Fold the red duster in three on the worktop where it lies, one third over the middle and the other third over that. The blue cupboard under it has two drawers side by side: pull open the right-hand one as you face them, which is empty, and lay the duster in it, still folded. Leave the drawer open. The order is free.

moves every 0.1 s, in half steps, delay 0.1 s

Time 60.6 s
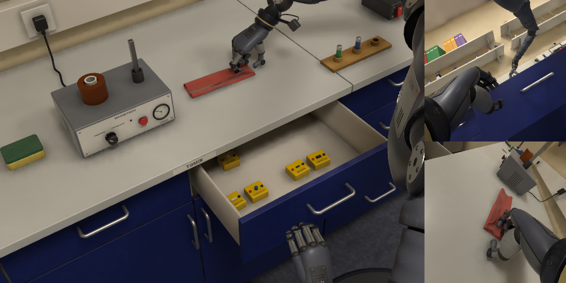C543 R509729564494600498412494453018t517524606i517569607m506543574r490540566l479539560e606659565 L535744426482534592506594466032t515477624i521430625m504430625r488430622l473428609e548695320

R500506500i501495501
hold
Rt500502501i500495501
Rt500502500i500495500
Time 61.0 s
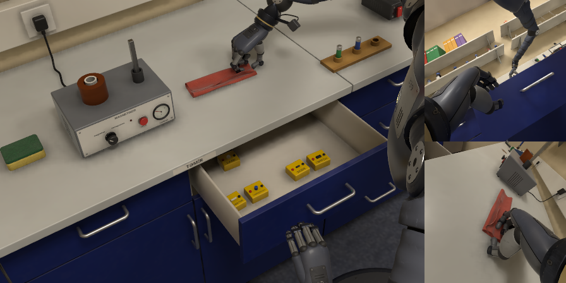C543 R509729564494600498412494453011t517527606i518564608m506543574r490540566l479539560e606659565 L535744426482534592506594466032t515477624i521430625m504430625r488430622l473428609e548695320

R502508499t500503500i500495500
Rt501503500i501495500
Rt500504501i500496501
R503510501i500496501
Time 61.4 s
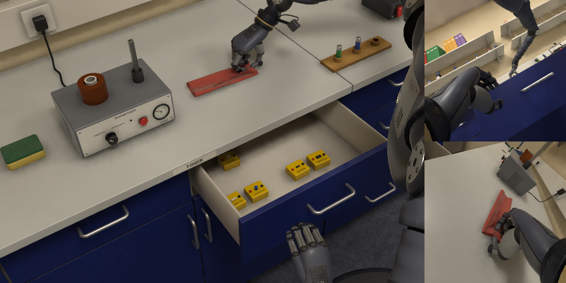C543 R509729564494600498412493453006t517531606i519559607m506543574r490540566l479539560e606659565 L535744426482534592506594466032t515477624i521430625m504430625r488430622l473428609e548694320

Rt500504500i500496501
Rt500504500i500496501
Ri500496501
Rt500503500i500501501
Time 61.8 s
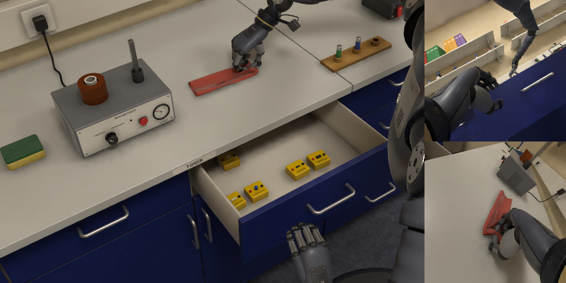C543 R509729564494600497412493453000t517535606i519555607m506543574r490540566l479539560e606659565 L535744426482534592506594466032t515477624i521430625m504430625r488430622l473428609e548694320

R503510501t500504500
hold
Rt500504500
Rt500504500
R500508500t500504500
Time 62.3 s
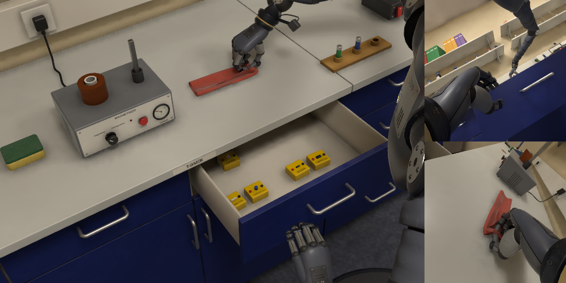C543 R509729564494600497412494453000t517538607i519556607m506543574r490540566l479539560e606659565 L535744426482534592506594466032t515477624i521430625m504430625r488430622l473428609e548695320

Rt501501499i500499500
R500510500t501503498i500496499m500500498r500500498l500500498
Rt501506496i501494497m500500497r500500497
Rl501500497
Rm500500497r500500497l501501497
Rm500500497r500500497
Ri500496499m500500497l501500498
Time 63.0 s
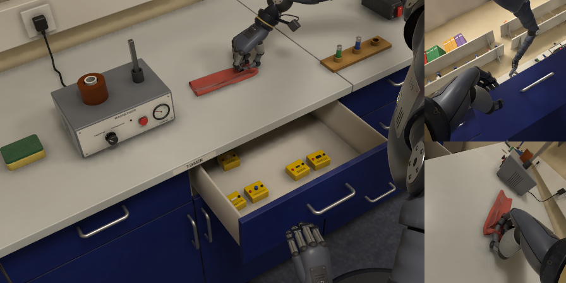C543 R509729564494600498412494453000t517538606i519555606m506543571r490540563l479539557e606659565 L535744426482534592506594466032t515477624i521430625m504430625r488430622l473428609e548694320

Rm500500497r500500497l500500498
Rm500500497l500500498
Rm500500497r500501497l500500498
R498500501m500500497l500501498
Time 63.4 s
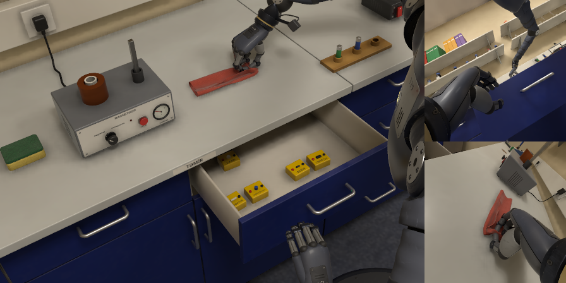C543 R509729564494600498412494453000t517538606i519555606m506543566r490540559l479540553e606659565 L535744426482534592506594466032t515477624i521430625m504430625r488430622l473428609e548694320

R497490499503500492500r500501498
R496480497507500483500m500501498r500501498
R496474495509498482500l500501499
R496472497508500485500r500501499
